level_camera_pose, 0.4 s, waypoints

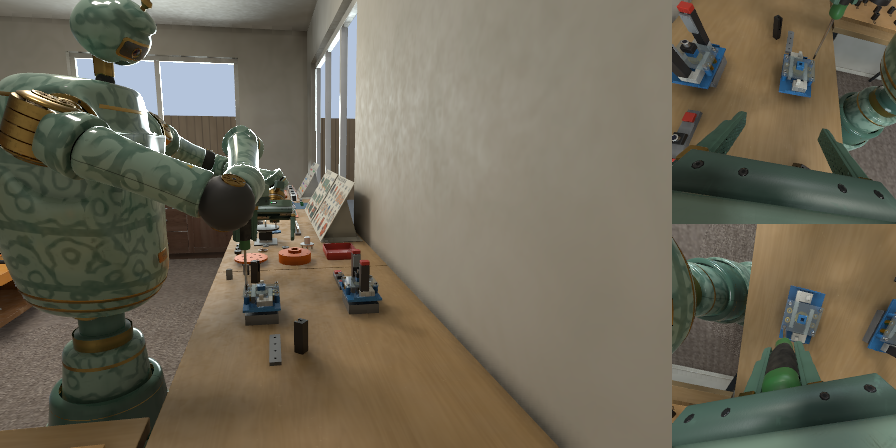R -216 218 945, -3 100 5, 81 0 58, 29. L -184 277 1187, 8 71 -70, -99 0 -11, 100. Base. Camera 1216, 0 20 98, 100 -1 0
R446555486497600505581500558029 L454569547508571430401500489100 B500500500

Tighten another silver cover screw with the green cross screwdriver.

R446557486499600507598500520000
